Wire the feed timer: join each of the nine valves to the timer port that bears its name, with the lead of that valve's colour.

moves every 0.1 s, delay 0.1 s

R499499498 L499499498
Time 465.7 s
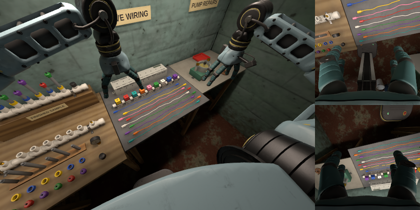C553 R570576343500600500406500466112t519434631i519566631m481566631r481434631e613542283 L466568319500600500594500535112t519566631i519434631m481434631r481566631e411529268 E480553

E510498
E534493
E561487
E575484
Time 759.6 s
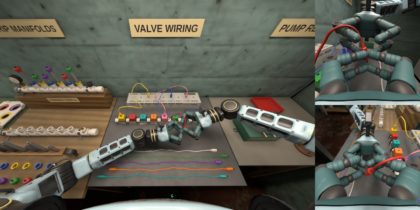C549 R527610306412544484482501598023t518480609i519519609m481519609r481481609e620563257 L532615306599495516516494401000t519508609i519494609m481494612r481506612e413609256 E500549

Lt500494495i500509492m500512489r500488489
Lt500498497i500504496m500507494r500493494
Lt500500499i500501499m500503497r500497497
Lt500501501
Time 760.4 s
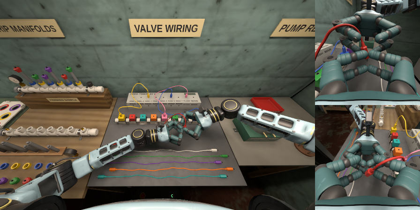C549 R527610306413547484482501598022t518480609i519519609m481519609r481481609e620562257 L531616306599497516516491402006t519512609i519490609m481490609r481510609e413608257 E500549

R503500500503500484500 L496504498487500505500t500508500i500491500m500490500
R504500500503500482500 L496504498486500505500r500505500
R504499500503500483500 L496504499487500505500t500501500
R504499501503500486500 L496504499489500505500
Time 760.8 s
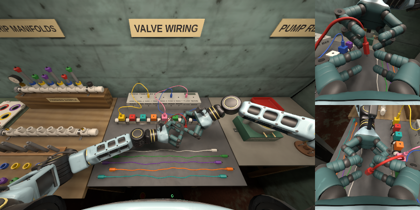C549 R529611306423562486482501598022t518480609i519519609m481519609r481481609e620559258 L530618306599505516517478404022t519520609i519481609m481480609r481520609e409603262 E500549

R503499501502500490500 L497503499492500504500
R501500500501500494500 Lm500501500
R500499499501500497500 Lr500499500
hold
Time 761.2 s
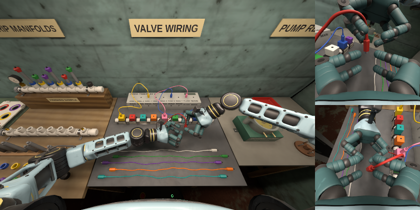C549 R530611307429569487482501598022t518480609i519519609m481519609r481481609e620558259 L530619306598509516518472406022t519520609i519481609m481480609r481520609e407600265 E500549

hold
hold
L502499500501499498500
L505499501502497497500
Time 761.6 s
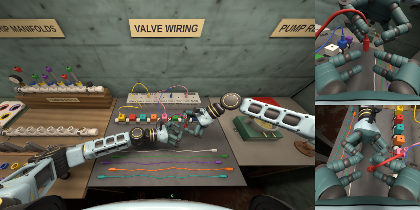C549 R530611307429570487482500598022t518480609i519519609m481519609r481481609e620558258 L530618306598509516518472406022t519520609i519481609m481481609r481519609e408600265 E500549

R499500499 L510500503503494495500
L513500504504492495500
L514500504503493495500
L512500503503495497500
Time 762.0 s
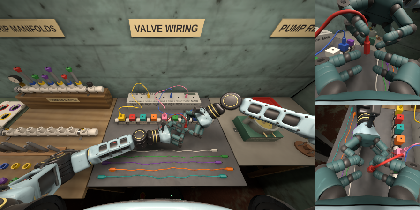C549 R530611307429570487482500598022t518480609i519519609m481519609r481481609e620558259 L534618307597503523523474406022t519520609i519481609m481481609r481519609e413606260 E500549

L509500502
L506499502501498499500
hold
hold
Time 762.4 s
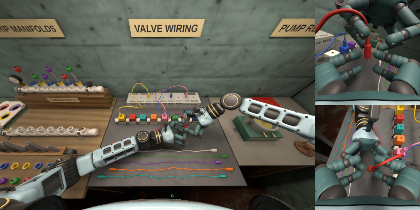C549 R530611307429570487482500598022t518480609i519519609m481519609r481481608e620558258 L536619308597501525525475406021t519519609i519481609m481481609r481519609e416608259 E500549

Rr500499502 L501499499
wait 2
L501499499t500499500i500502499m500502499r500497499
L502499499501499500500t500496498i500507496m500508496r500492496
Rr500499502 Lt500498499i500504498m500504498r500496498
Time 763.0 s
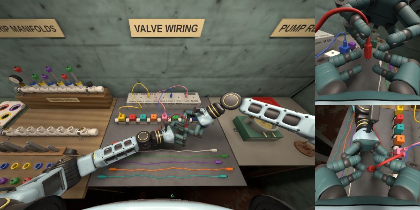C549 R530611307429570487482500598022t518480609i519519609m481519609r481481609e620558259 L537619309597501526525475406018t519517608i519483608m481483608r481517608e416608259 E500549

L502499499502498501500t500495497i500509495m500509495r500492495
Lt500502502i500498502m500498502r500503502
Lt500503504i500497503
Li500495504
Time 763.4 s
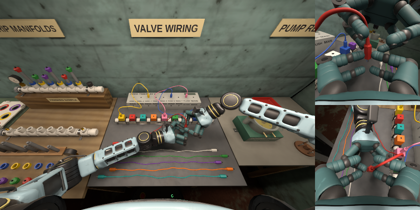C549 R530611307429570487482501598022t518480609i519519609m481519609r481481609e620558258 L537619309596501527527477406013t519514607i519485607m481486607r481514607e417609259 E500549

Lt500504504
Li500499501
L501500499t500504503
Lt500504503
L502500499t500504503
L503499499t500504503
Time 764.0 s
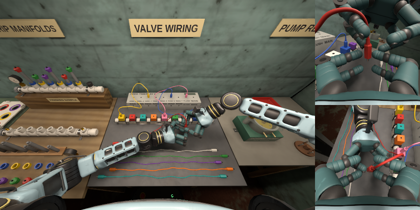C549 R530611307429570487482501598022t518480609i519519609m481519609r481480609e620558258 L537619309596501527527477406017t518516609i519483609m481484609r481517609e417609258 E500549

L504499499t500504503
hold
hold
L502499499t500505503
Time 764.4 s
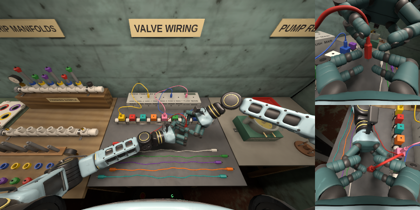C549 R530610307430570487482501598022t518480609i519519609m481519609r481481608e620558258 L537619309596501527527477406017t518516609i519483609m481484609r481517609e417609258 E500549

hold
hold
Lt501496501i500505500m500505501r500495501
Rr500500503 Lt501495500m500505500r500495500
Lt501495500i500505500m500505500r500495500
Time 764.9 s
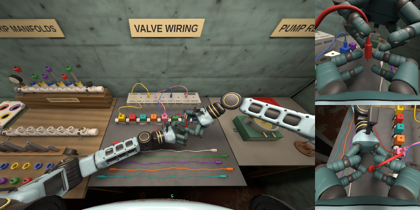C549 R530610307429570487482501598022t518480609i519519609m481519609r481482608e620558258 L538619309596501527526477406011t519513609i519486610m481486609r481514609e417609258 E500549

Rr500498503 Lt500501501i500500499m500505500r500495500
Lt500502501i500500499m500505500r500495500
Rr500497504 Lm500505500r500495500
Rr500496504 Lm500505500r500495500
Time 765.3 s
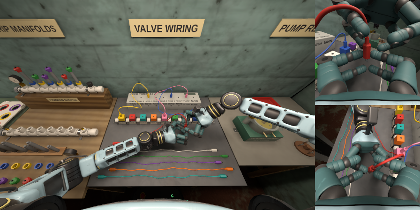C549 R530610307429570487482501598022t518480609i519519609m481519609r481483608e620558259 L538619309596501527527477406011t519512608i519485610m481492609r481509609e417609258 E500549

Lt500498499i500506496m500504497r500495497
Lt500491493i500517487m500513487r500486487
Lt500485487i500524476m500520476r500480476
Rr500496503 Lt500484486i500524474m500521474r500479474
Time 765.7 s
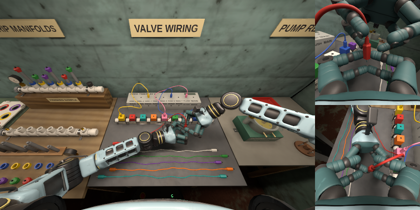C549 R530610307429570487482501598022t518480609i519519609m481519609r481482609e620558259 L538619309596501527527477406006t519510606i519488608m481495606r481505607e418609258 E500549

Rr500496503 Lt500485488m500520477r500480477
Rr500495503
Lt500486489
hold
Rr500496502
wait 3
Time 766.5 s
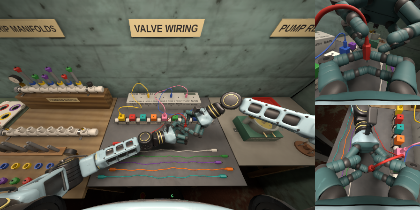C549 R530611307429570487482501598022t518480609i519519609m481519609r481480609e620558259 L538619309596501527527477406005t519509605i519488608m481496606r481504606e418609259 E500549

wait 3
Rr500498502
hold
Rr500498501
hold
Rr500499501
R498501498500500499500
R499501499499500497500
R501502500498500492500 Lt500486490i500523473
R504503502497500486500
R506503503496500481500 Lt500488492i500522477m500518482r500482481
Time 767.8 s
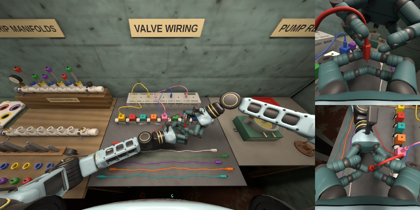C549 R530611307433573486482503598022t518480609i519519609m481519609r481480609e619558261 L538619309596501527527477406005t519509605i519488608m481496606r481504606e418609259 E500549

R507504504495500478500 Lt500490495i500519482m500515486r500485486
R507503505495500476500r500501499 Lt500493497i500516486m500512490r500488490
R507503505495499476500e483489528 Lt500494498i500513489m500509493r500491493
R507504503495499476500
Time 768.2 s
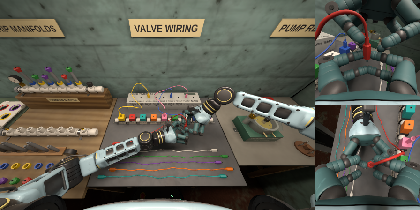C549 R533613308452585481484512598022t518480609i519519609m481519609r481480610e615555268 L538619309596501527527477406006t519511607i519488608m481495606r481505607e417609259 E500549

R506505501495499476500
R504505499496500479500
R503504499497500483500t500501500 Lt500492495i500513490m500510492
hold
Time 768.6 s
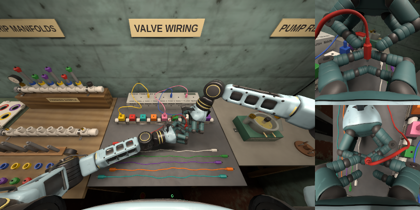C549 R536615309474594476487521597022t518480609i519519609m481519609r481480609e609553276 L538619309596501527527477407007t519511608i519488608m481495607r481505607e418609259 E500549

hold
hold
hold
hold
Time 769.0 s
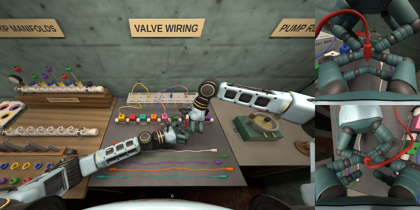C549 R536615309480595475489523597021t518481609i519519609m481519609r481480609e608552277 L538619309596501527527477406007t519511608i519488608m481495607r481505607e418609259 E500549

R500500499500494500500i500501500
R500500500500488501500
R501500502500484502500 Lt500492494i500512491
R501500502500483503500t500499500
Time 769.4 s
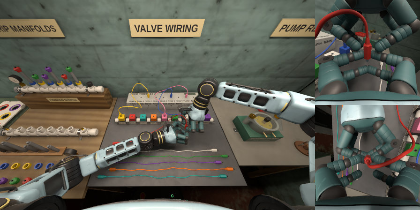C549 R537615309482595473479523595022t518481609i519519609m481519609r481480609e607553278 L538619309596501528527477407007t519511608i519488608m481495607r481505607e418609259 E500549

R500500501500487502500
hold
R499500499
hold
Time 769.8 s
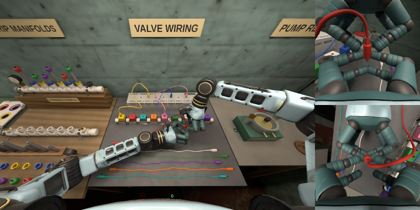C549 R537615309483594471468523592023t518481609i519519609m481519609r481480609e606553279 L538619309596501527527477406007t519511608i519488608m481495607r481505607e418609259 E500549

hold
Rt500505500i500495500m500495500r500505500
hold
Rt500505500m500495500r500505500
Rt500505500i500495500m500495500r500505500
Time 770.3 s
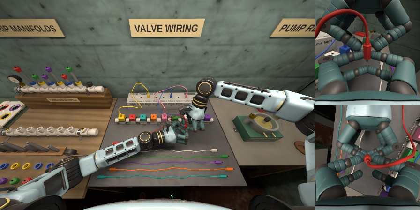C549 R537615309483594471468523592015t518484609i519516609m481516609r481484609e606553279 L538619309596501527527477407007t519511608i519488608m481495607r481505607e418609259 E500549

Rt500505500i500495500m500495500r500505500
Rt500505500i500495500m500495500r500505500
Rt500499500i500501500m500495500r500505500
Rm500495500r500505500 Lt500492494i500512492
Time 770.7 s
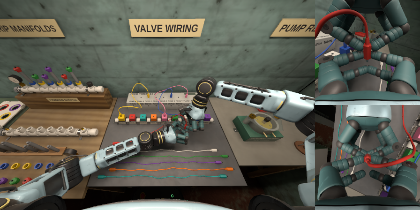C549 R537615309483594471468523592009t518488610i519513610m481510609r481489609e606553279 L538619309596501527527477407007t519511608i519488608m481495607r481505607e418609259 E500549

Rt500499499m500495500r500505500
Rt500504498i500494497m500496497r500504497
Rt500511492i500483488m500487488r500513487
Rt500517485i500477477m500480477r500520476
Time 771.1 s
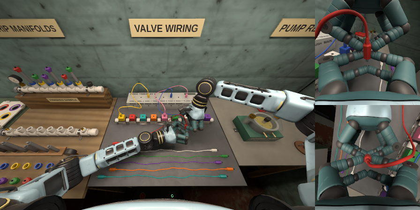C549 R537615309483594471468523592009t518488609i519513609m481506608r481493609e606553279 L538619309596501527527477406007t519511608i519488608m481495607r481505607e418609259 E500549

Rt500517483i500476474m500479475r500521474
Rt500517484m500480477r500521476
Rt500516485r500520477
Rt500516486
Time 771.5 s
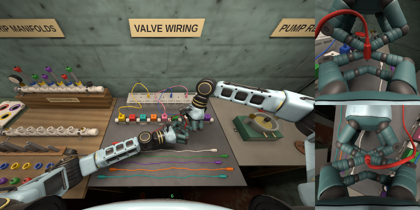C549 R537615309483594471468523592006t519490607i519511608m481504606r481495606e606553279 L538619309596501527527477407007t519511608i519488608m481495607r481505607e417609259 E500549

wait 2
Lt500496497i500506496m500505496r500495496
Lt500500501i500499500m500499500r500499500
Lt500502500i500498500m500498500r500502500
Lt500504500i500496500m500496500r500504500
Lt500511499i500490499m500487500r500514500
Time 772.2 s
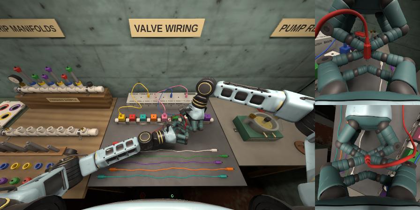C549 R537615309483594471468523592006t519490607i519511608m481504606r481495606e606553279 L538619309596501527527477407012t519513608i519485609m481492607r481507608e417609259 E500549

Lt500516502i500486502m500483502r500518502
Lt500511501i500491501m500485502
Lt500504501
hold
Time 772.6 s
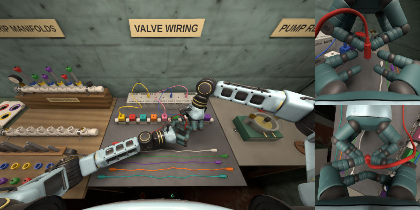C549 R537615309483594471468523592006t519490607i519511608m481504606r481495606e606553279 L538619309596501527527477407034t519525609i519475610m481477609r481524610e417609259 E500549

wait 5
L498499498
L495499498
L488498496
L479495494
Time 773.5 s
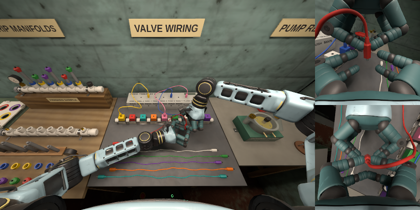C549 R537615309483594471468523592006t519490607i519511608m481504606r481495606e606553279 L537619309596501527527477407034t519525609i519475610m481475609r481525610e416609259 E500549

R498498500 L468489493
R495497501500502500500 L458482492
R486493504501505500500 L451477492500501502500
R474489508502509500500 L448475492500502505500
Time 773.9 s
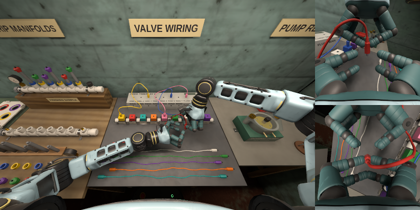C549 R536615310483594471469523592006t519490607i519511608m481504606r481495606e605553280 L527615307596502528527477407034t519525609i519475610m481475609r481525610e405604256 E500549

R461485512503514499500e479492519 L448477493500503510500
R450481516504519499500e471489523 L450483494499504515500e449428520
R442477519505522499500 L452489495499505520500
R438476520506523500500 L453494496498505523500
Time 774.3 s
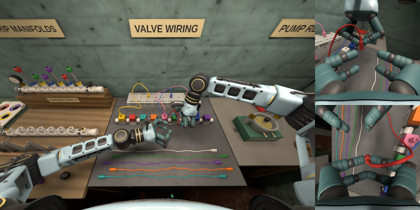C549 R524610314480595477484520597006t519490607i519511608m481504606r481495606e597550286 L511609304596513524527480406034t519525609i519475610m481475609r481525610e388584261 E500549

R436475520506524500500 L453496498498505524500
R435474520506524500500 L452496499498505525500
R436475520506524500500e451483519 L452496499499505526500
R437477520506524500500e447482516 L453496499499505526500e491432492
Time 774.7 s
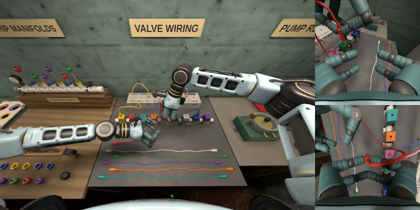C549 R504602321477596488510515598006t519490607i519511608m481504606r481495606e582546294 L497608303591538518525485404034t519525609i519475610m481475609r481525610e381556264 E500549

R440484518506525500500 L453497499498504527500e492451484
R445494514506525500500 L454497499498504527500e490471478
R452507510507525500500 L454498499498505527500e491487478
R459520506507525500500 L455498499499505527500e491497479
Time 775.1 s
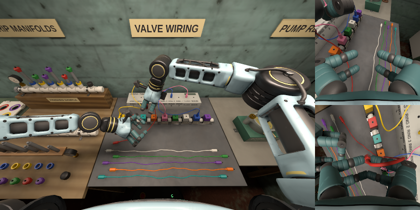C549 R485598327476597500536509593006t519490607i519511608m481504606r481495606e567542297 L482608302578561513524490403034t519525609i519475610m481475609r481525610e378544258 E500549

R465529504507525500500 L456498498499505527500e493502483
R468534503507525500500 L456497498499505527500e495504487
R471537502506523500500 L456498497498505527500e497502492
R474538502505520500500 L456498497498505527500
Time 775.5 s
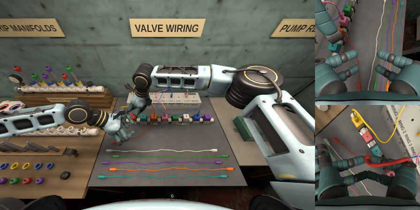C549 R473607330479597513560503580006t519490607i519511608m481504606r481495606e555544298 L467607301558581508520495402034t519525609i519475610m481475609r481525610e376545252 E500549

R479537503504516500500 L456498497499506527500
R485535503503511500500 L456497498499506527500
R491531503 L457498498499506527500
R496525503 L457498497498505527500
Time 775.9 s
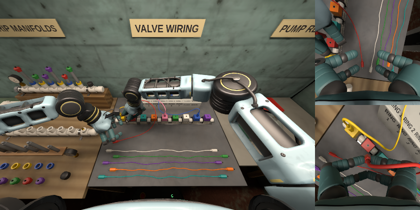C549 R466619331482597519573500568006t519490607i519511608m481504606r481495606e547549297 L453608300534594504515498401034t519525609i519475610m481475609r481525610e376544251 E500549

R498517502 L457498497498505527500
L457498497498505527500
L457498497499506527500
R501501499501500500500 L457498497499506527500
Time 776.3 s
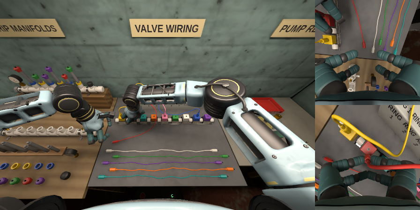C549 R465625332482596520574500568006t519490607i519511608m481504606r481495606e545552297 L438607299507600500509500400034t519525609i519475610m481475609r481525610e376543251 E500549

L458498497499506527500e503493506
L459498497499505526500e504492506
L464498497499504523500e503494505
L472498498499503518500
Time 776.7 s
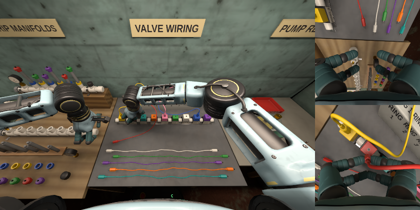C549 R465625332482596521574499568006t519490607i519511608m481504606r481495606e545552297 L424607298479598500503500400034t519525609i519475610m481475609r481525610e376541252 E500549

L481498498499502513500
hold
hold
hold
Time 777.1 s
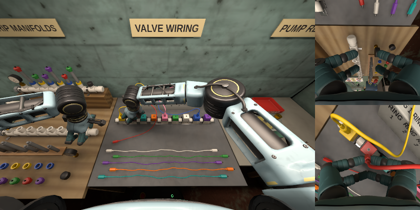C549 R465625332482596521574499568006t519490607i519511608m481504606r481495606e545552297 L418607298466594499501500400034t519525609i519475610m481475609r481525610e377541253 E500549

hold
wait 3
R502499499 L502500499
hold
hold
